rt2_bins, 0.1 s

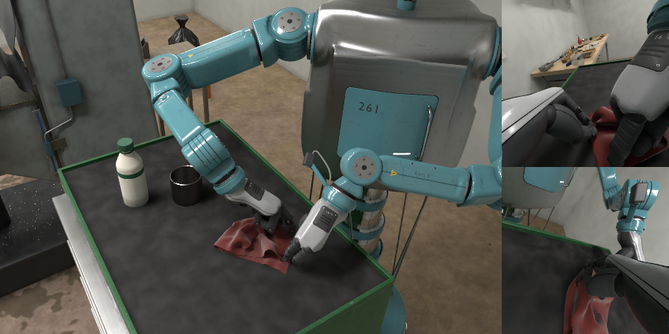R 404 -227 9, 0 2 -100, 7 100 2, 0, tips 33 78 94, 29 110 121, 5 41 64. L 459 -161 15, -6 -41 -91, -99 14 0, 0, tips 17 -37 125, 17 -50 125, 7 -45 63. Camera 1059 -100 687, -78 -18 -61, -23 97 0

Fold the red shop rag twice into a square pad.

0 128 128 128 128 128 128 255 128 128 128 128 128 128 128 128 128 128 128 128 128 128 128 254 128 128 128 128 128 128 128 128 128
